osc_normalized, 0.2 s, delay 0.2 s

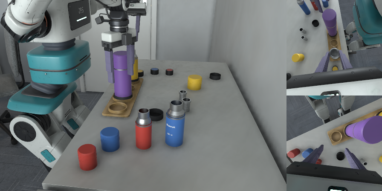R 330 -119 168, 0 0 -100, 50 86 0, 92. L 298 222 231, 0 -42 -91, -100 -2 0, 41. Base. Camera 552 -970 501, -15 89 -43, 99 16 0

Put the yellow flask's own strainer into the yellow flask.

[0.000, 0.000, 0.000, 0.000, 0.000, 0.000, -0.44, 0.000, -0.001, -0.083, 0.000, 0.000, 0.000, 0.51, 0.000, 0.000, 0.000]
